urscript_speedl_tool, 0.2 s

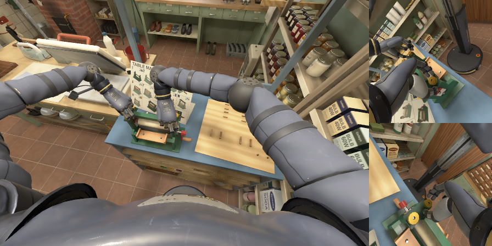R -55 524 312, 0 100 0, 22 0 -98, 35, tips 15 22 124, 24 72 126, 6 72 125, -10 40 65, -22 39 60. L -281 523 360, 1 100 0, -85 1 53, 35, tips 15 -22 124, 24 -72 125, 6 -72 125, -10 -40 66, -21 -39 59. Base. Camera 747, 0 85 52, 100 0 0

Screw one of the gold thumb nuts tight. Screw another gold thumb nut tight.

speedl(in_tool([0.000, 0.000, 0.000, 0.00, 0.00, 0.00]), a=5) # right
rq_move(184) # right
set_thumb([0.003, 0.024, 0.000]) # right
set_index([0.000, -0.031, 0.000]) # right
set_middle([0.000, -0.020, 0.000]) # right
set_ring([0.000, 0.000, 0.000]) # right
set_little([0.000, 0.000, 0.000]) # right
speedl(in_tool([0.000, 0.000, 0.000, 0.00, 0.00, 0.00]), a=5) # left
rq_move(181) # left
set_thumb([0.000, -0.023, -0.001]) # left
set_index([0.000, 0.020, 0.000]) # left
set_middle([0.000, 0.020, 0.000]) # left
set_ring([0.000, 0.000, 0.000]) # left
set_little([0.000, 0.000, 0.000]) # left
set_base([0.000, 0.000, 0.00])
